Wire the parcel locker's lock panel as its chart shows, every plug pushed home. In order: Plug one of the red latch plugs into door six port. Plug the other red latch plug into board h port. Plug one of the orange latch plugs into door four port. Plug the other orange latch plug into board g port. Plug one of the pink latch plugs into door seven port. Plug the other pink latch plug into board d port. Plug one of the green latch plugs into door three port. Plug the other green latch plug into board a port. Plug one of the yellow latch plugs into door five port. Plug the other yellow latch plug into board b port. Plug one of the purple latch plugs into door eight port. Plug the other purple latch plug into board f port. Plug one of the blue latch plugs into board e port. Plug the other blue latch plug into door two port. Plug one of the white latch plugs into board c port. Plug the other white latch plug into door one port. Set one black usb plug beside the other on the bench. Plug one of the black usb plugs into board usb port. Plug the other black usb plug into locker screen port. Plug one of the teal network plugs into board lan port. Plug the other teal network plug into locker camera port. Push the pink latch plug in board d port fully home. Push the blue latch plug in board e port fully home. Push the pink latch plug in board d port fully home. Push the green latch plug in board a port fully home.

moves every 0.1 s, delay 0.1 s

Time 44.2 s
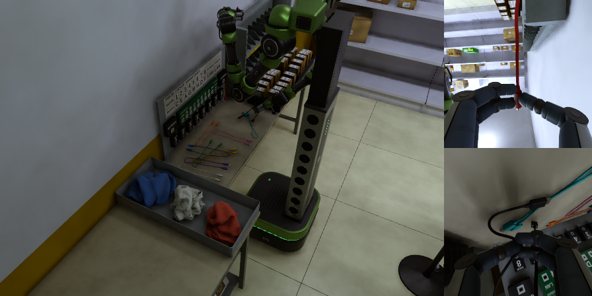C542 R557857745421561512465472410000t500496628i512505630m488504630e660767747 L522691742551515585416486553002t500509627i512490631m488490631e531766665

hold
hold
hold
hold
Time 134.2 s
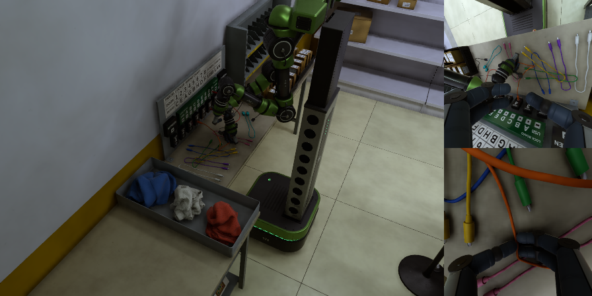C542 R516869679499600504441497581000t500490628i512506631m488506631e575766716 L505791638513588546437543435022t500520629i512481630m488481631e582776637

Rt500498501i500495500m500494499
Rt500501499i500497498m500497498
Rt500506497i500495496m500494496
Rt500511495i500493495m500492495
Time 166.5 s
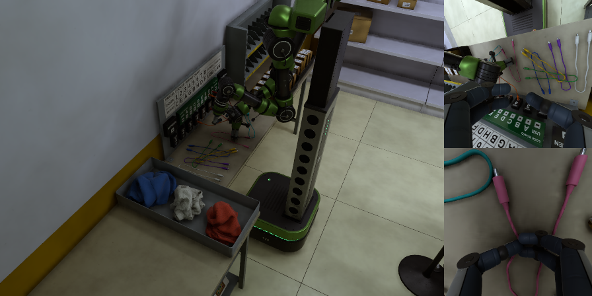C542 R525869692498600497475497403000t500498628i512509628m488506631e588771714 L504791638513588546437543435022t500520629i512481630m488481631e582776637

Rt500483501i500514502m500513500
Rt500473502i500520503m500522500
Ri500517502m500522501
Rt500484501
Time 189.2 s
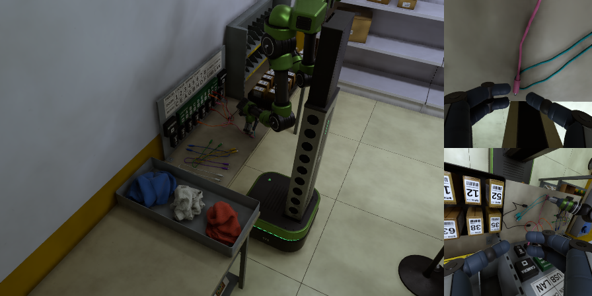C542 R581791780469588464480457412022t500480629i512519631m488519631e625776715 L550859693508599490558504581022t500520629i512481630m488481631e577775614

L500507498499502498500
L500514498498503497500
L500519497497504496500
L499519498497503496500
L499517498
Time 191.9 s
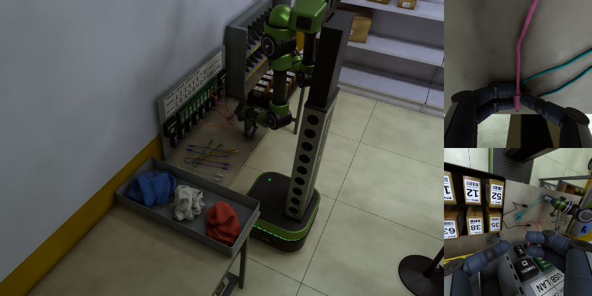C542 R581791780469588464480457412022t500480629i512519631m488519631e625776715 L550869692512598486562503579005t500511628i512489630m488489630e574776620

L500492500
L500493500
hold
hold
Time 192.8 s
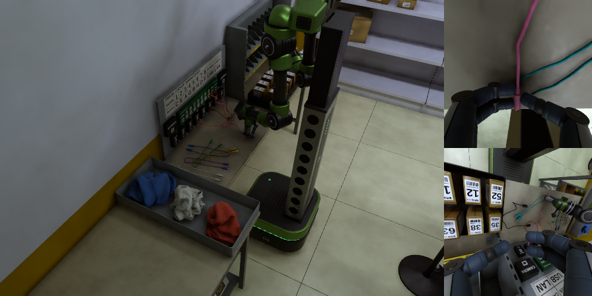C542 R581791780469588464480457412022t500480629i512519631m488519631e625776715 L550865692512598486562503579005t500511628i512489630m488489630e575776618

L503461495505509507500
L505455493509518513500
L505452493513525517500
L505452492514531520500
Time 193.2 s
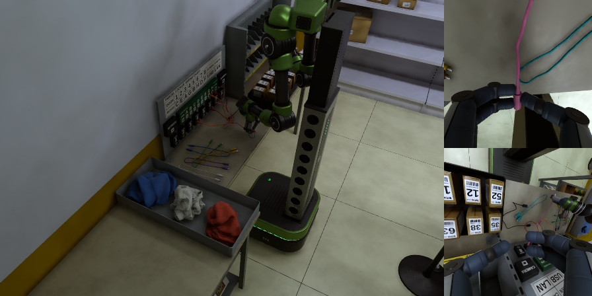C542 R581791780469588464480457412022t500480629i512519631m488519631e625776715 L550852690502600492571505570005t500511628i512489630m488489630e579773609

L505453492514534521500
L504455492513536522500
L504457493512536522500
L503458493510537522500
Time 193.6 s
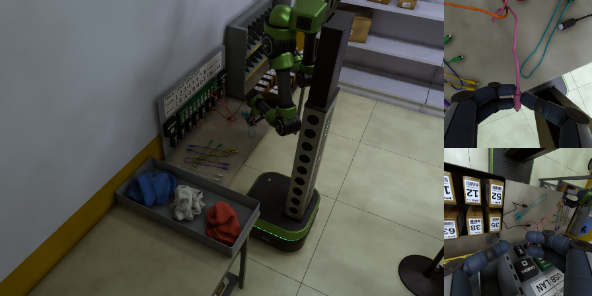C542 R582791779469588464480457412022t500480629i512519631m488519631e625776715 L551837688478597512590515540005t500511628i512489630m488489630e581768595

L502459493509537522500
L501459492508537522500
L499459491507537522500
L495458491506537523500
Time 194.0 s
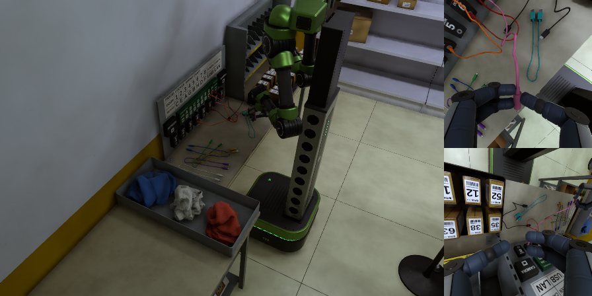C542 R581791779469588464480457412022t500480629i512519631m488519631e625776715 L551823686465587534593537503005t500511628i512489630m488489630e581762584

L488459491505536525500
L474465491501534527500
L460471491497531530500
L448478492493530531500
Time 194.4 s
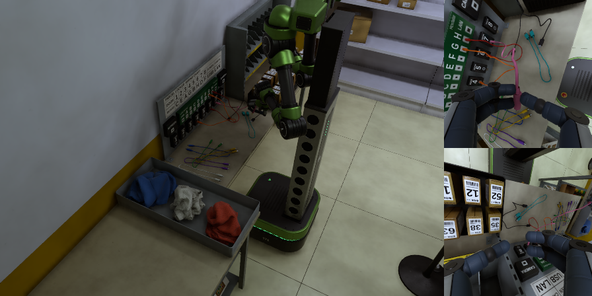C542 R581791779469588464480457412022t500480629i512519631m488519631e625776715 L546810684460574554573561471005t500511628i512489630m488489630e588757579

L443483493489530530500
L441490500485531528500
L441496508483532525500
L441501515480533522500
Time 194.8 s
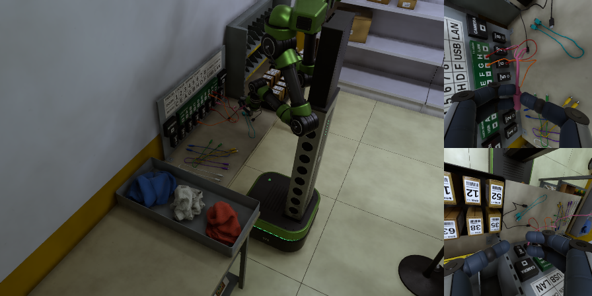C542 R582791779469588464480457412022t500480629i512519631m488519631e625776715 L528804683457566561535575443005t500511628i512489630m488489630e598762594

L441504520478533519500
L441505523477533516500
L441506526475533513500
L440508527473533509500
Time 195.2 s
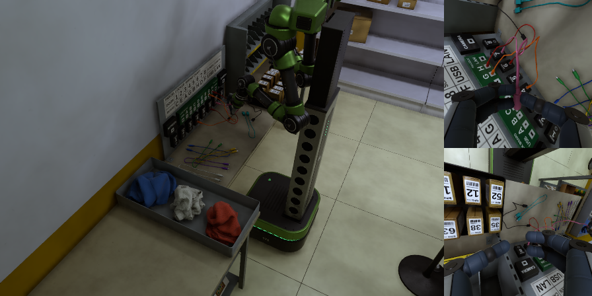C542 R581791779469588464480457412022t500480629i512519631m488519631e625776715 L509806690465572560493561421005t500511628i512489630m488489630e587773613

L440510528471532505500
L446519525469530499500
L455528522469527494500
L464534518471522491500
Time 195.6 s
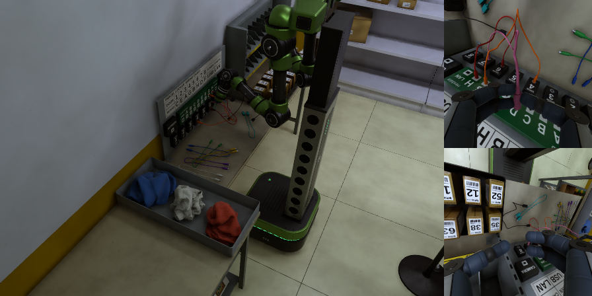C542 R581791780469588464480457412022t500480629i512519631m488519631e625776715 L490811698481588543461533414005t500511628i512489630m488489630e565778634

L471534516476517490500
L475526514484510493500
L478517512
L485508508
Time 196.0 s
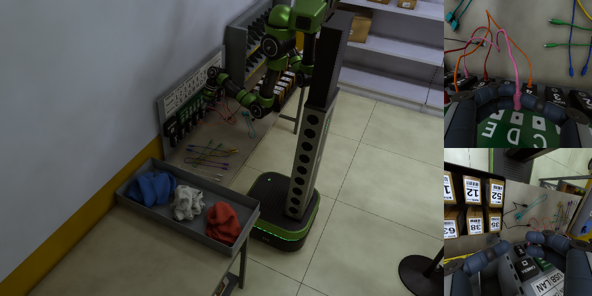C542 R581791780469588464480457412022t500480629i512519631m488519631e625776715 L480822703497598521448516416005t500511628i512489630m488489630e552776647

hold
L498501501500500500500
hold
hold
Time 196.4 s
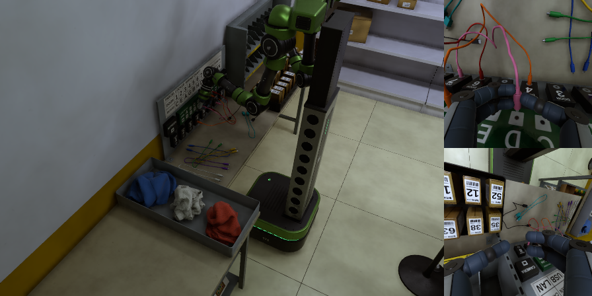C542 R581791780469588464480457412022t500480629i512519631m488519631e625776715 L477823705498598520447515417005t500511628i512489630m488489630e550776649

L500499499
L499498500
L496497501499501499500
L494497502
L494498503499501499500
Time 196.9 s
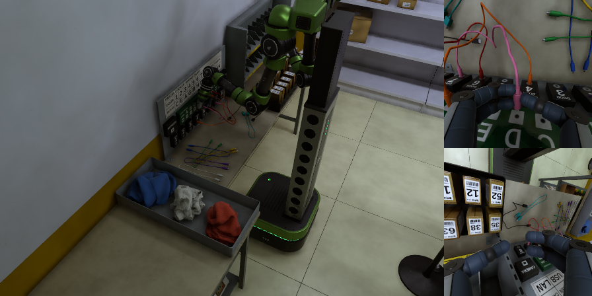C542 R581791780469588464480457412022t500480629i512519631m488519631e625776715 L476823705499598519447515417005t500511628i512489630m488489630e549775650

L495499503
L495499503
L495499502
L494499502
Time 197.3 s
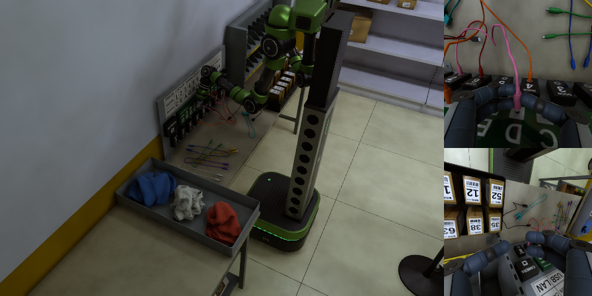C542 R581791780469588464480457412022t500480629i512519631m488519631e625776715 L474823706499598519446515417005t500511628i512489630m488489630e547775651

L494499503
L493499504
L492499504
L490499505
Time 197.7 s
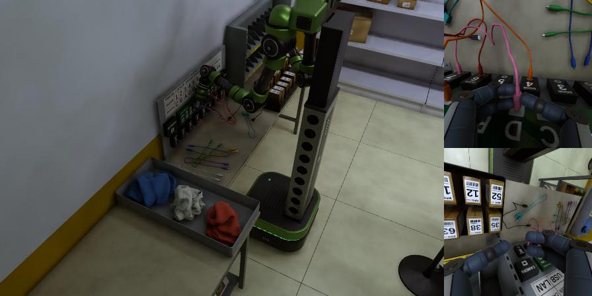C542 R582791779469588464480457412022t500480629i512519631m488519631e625776715 L473823707499598518446515417005t500511628i512489630m488489630e545774653

L490499505
L490499505
hold
L494498503
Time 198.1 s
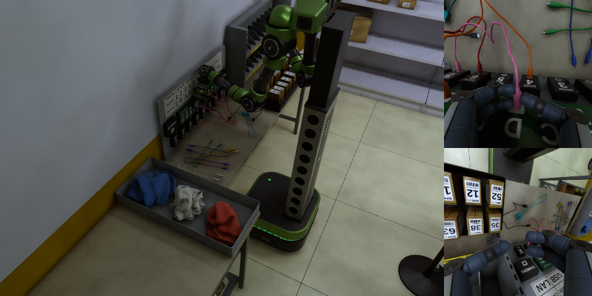C542 R582791779469588464480457412022t500480629i512519631m488519631e625776715 L472823708499598518446515417005t500511628i512489630m488489630e544774654

L497498501
L501498499
L502498498
L501498499
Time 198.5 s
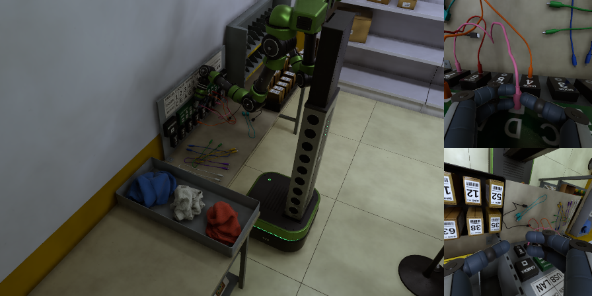C542 R581791780469588464480457412022t500480629i512519631m488519631e625776715 L472823708499598519446515417005t500511628i512489630m488489630e545774653

hold
L500498500
R502499499
hold
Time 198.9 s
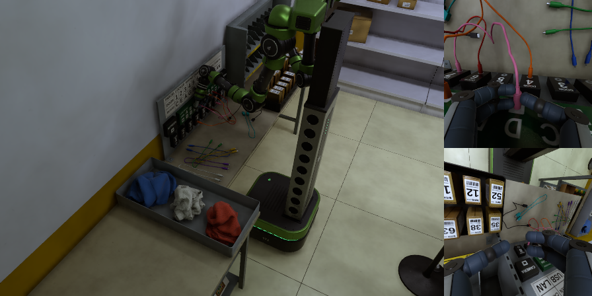C542 R581791780469588464480457412022t500480629i512519631m488519631e625776715 L472823708499598519446515417005t500511628i512489630m488489630e545774653

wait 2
Lt500491495i500507496m500508496
Lt500498498i500501498m500502498
Lt500506501i500494500m500495500
Lt500509501i500492500m500492500
Lt500509502i500492501m500492501
Lm500495500
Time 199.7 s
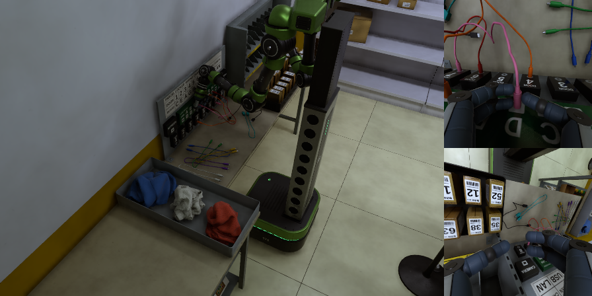C542 R581791780469588464480457412022t500480629i512519631m488519631e625776715 L472823708499598519446515417016t500517629i512484630m488484630e545774653

Lt500502500i500498500m500498500
hold
L503495497
L506487494
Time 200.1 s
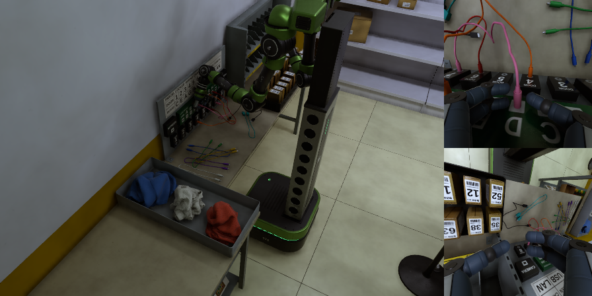C542 R582791780469588464480457412022t500480629i512519631m488519631e625776715 L472823708499598519446515417023t500520629i512481630m488481630e545774653

L514481489501504500500
L524480484503512499500
L531484485504523499500
L533489489505535499500
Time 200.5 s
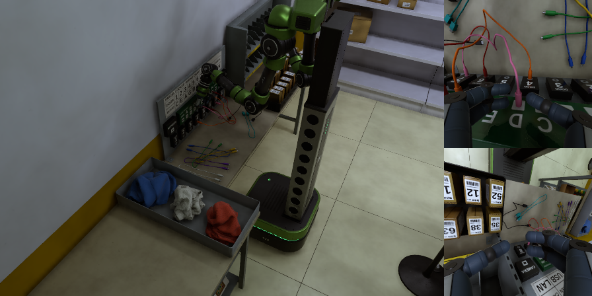C542 R581791780469588464480457412022t500480629i512519631m488519631e625776715 L478817704502598521437518424023t500520629i512481630m488481630e550776648

L532493494505545501500
L530495499504550502500
L529496502503551505500
L528497504502551507500
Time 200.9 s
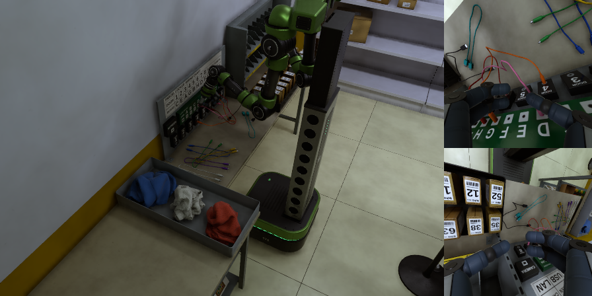C542 R582791780469588464480457412022t500480629i512519631m488519631e625776715 L488815703512597522408519467023t500520629i512481630m488481630e559778639

L527497504501548509500
L526497504501543510500
L524497504501536510500
L522498503501528508500
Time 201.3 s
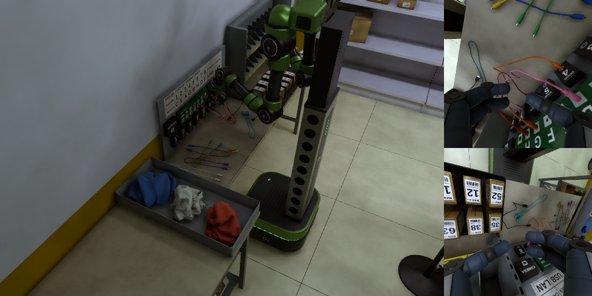C542 R582791780469588464480457412022t500480629i512519631m488519631e625776715 L497814705511598516402509517023t500520629i512481630m488481630e567778633

L517498502501519506500
hold
hold
hold
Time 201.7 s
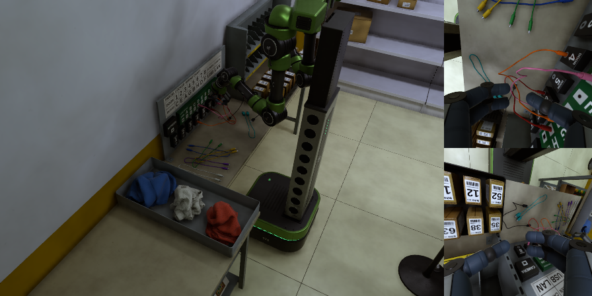C542 R582791780469588464480457412022t500480629i512519631m488519631e625776715 L501814705509599515406503533023t500520629i512481630m488481630e570778629

hold
B500501500
B500509500
B500523500
B500538499
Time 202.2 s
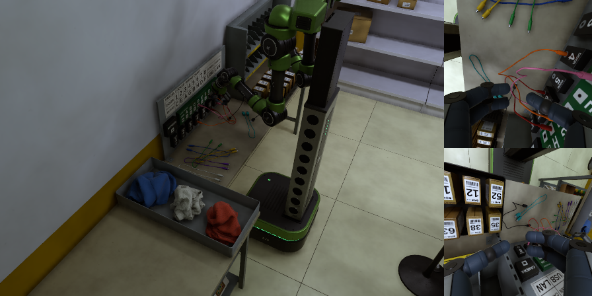C542 R581791779469588464480457412022t500480629i512519631m488519631e623776711 L500814704509599515406503533023t500520629i512481630m488481630e568778625

B500548499
B501551499
B501546500
B500536500
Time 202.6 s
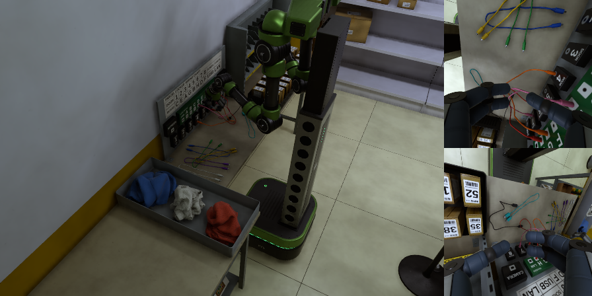C542 R570790758469588465480457412022t500480629i512519631m488519631e613776692 L489814684509598516406503533023t500520629i512481630m488481630e557778607

B500521500
hold
hold
hold
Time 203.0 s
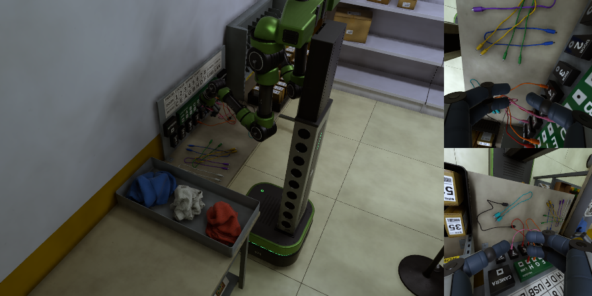C542 R567791753469588464479457412022t500480629i512519631m488519631e609776688 L486814679509598515406503533023t500520629i512481630m488481630e554778602

hold
hold
hold
hold
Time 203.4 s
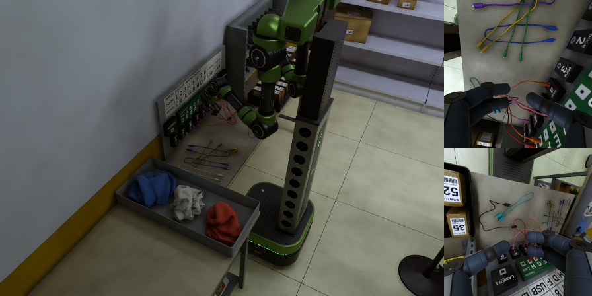C542 R567791753469588464480457412022t500480629i512519631m488519631e610776688 L486814679509598515406503533023t500520629i512481630m488481630e555778603

hold
hold
hold
hold
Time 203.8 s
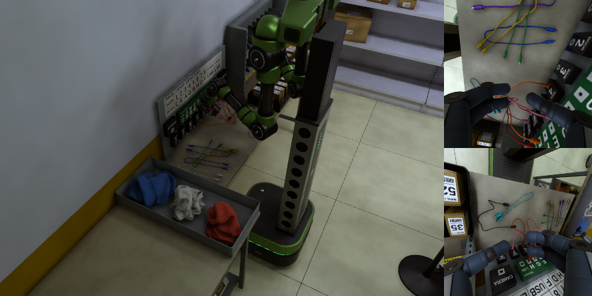C542 R567791753469588464480457412022t500480629i512519631m488519631e610776688 L486814679509598515406503533023t500520629i512481630m488481630e555778602

hold
hold
L501489499501500501500
L501483499
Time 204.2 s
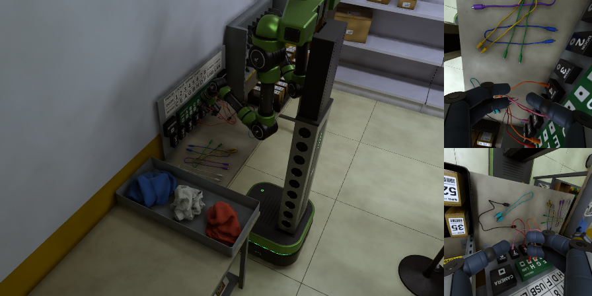C542 R567791753469588464480457412022t500480629i512519631m488519631e610776688 L486814679509598515406503533023t500520629i512481630m488481630e555778602

L502498499501500501500
L502524499
L502552499
L501569499499500499500
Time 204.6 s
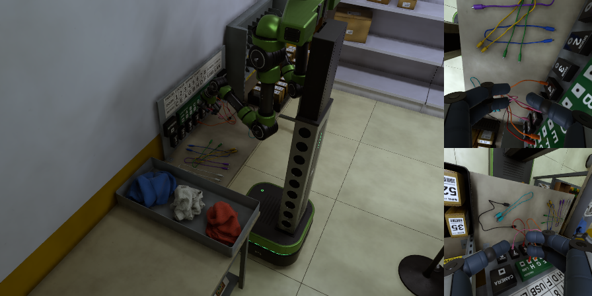C542 R567791753469588464480457412022t500480629i512519631m488519631e610776688 L486815679508598516406502533023t500520629i512481630m488481630e556778601

L501578499
L500579499
L501573499
L501565499
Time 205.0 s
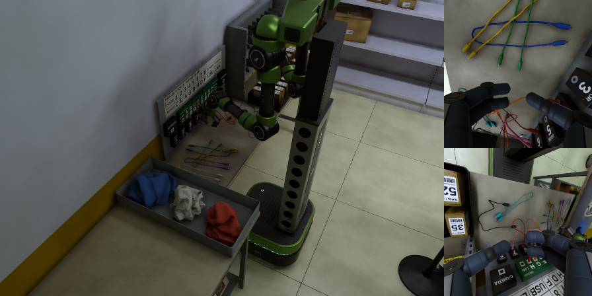C542 R567791753469588464480457412022t500480629i512519631m488519631e610776688 L486840679509598515406504533023t500520629i512481630m488481630e555778602

L501553499
L501540499
L501524499
L501512499
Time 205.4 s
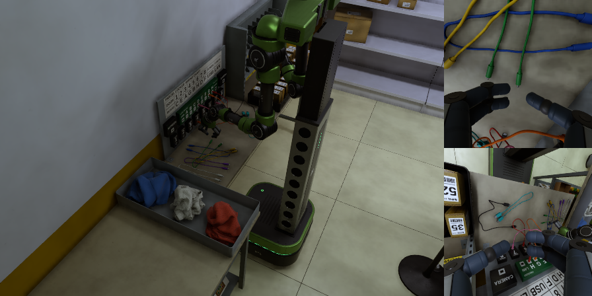C542 R567791753469588464480457412022t500480629i512519631m488519631e610776688 L486857679509598515406504533023t500520629i512481630m488481630e554778604

hold
hold
hold
L501508498500501500500
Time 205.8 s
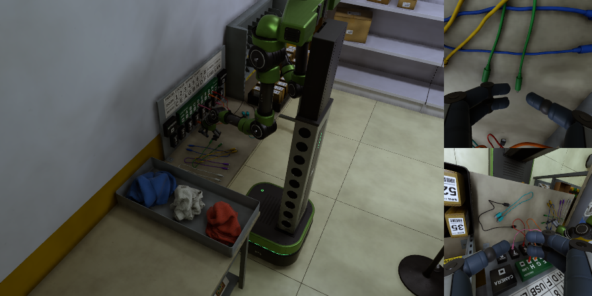C542 R567791753469588464480457412022t500480629i512519631m488519631e610776688 L486859679509598515406503533023t500520629i512481630m488481630e554778604

L501516498
L501521498500502500500
L501522498
L501519498
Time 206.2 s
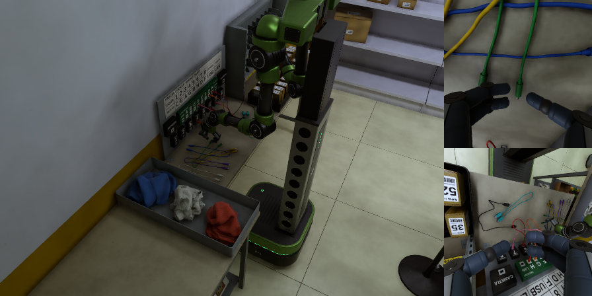C542 R567791753469588464480457412022t500480629i512519631m488519631e610776688 L487865678509598515406504535023t500520629i512481630m488481630e552778605

L501516499
L501511499
L501508499
Lt500501501
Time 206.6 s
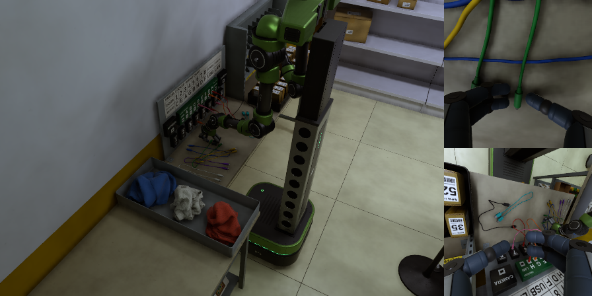C542 R567791753469588464480457412022t500480629i512519631m488519631e610776688 L486869678509598515406503535022t500519628i512481630m488481630e551778606

Lt500498502i500504501m500504500
Lt500497502m500505500
hold
L503505498500500499500t500497501i500504501m500505500
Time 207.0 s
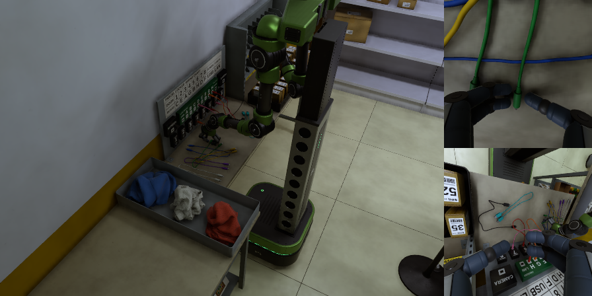C542 R567791753469588464480457412022t500480629i512519631m488519631e610776688 L486869679508598515406503535015t500517628i512484630m488485630e551778606

L503505498t500497501i500504501m500505500
Lt500497501i500504501m500505500
Lt500497501i500504501m500505500
Lt500497501i500504501m500500501
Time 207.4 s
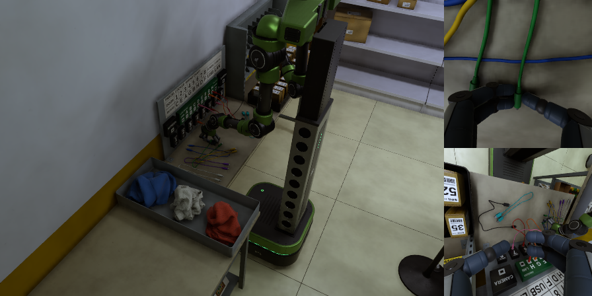C542 R567791753469588464480457412022t500480629i512519631m488519631e610776688 L486869679509598515406503535008t500513628i512488630m488489631e551778606

Lt500502502i500504501m500499500
Lt500500501i500500501m500502498
Lt500496498i500503499m500507497
Lt500491495i500506497m500510495
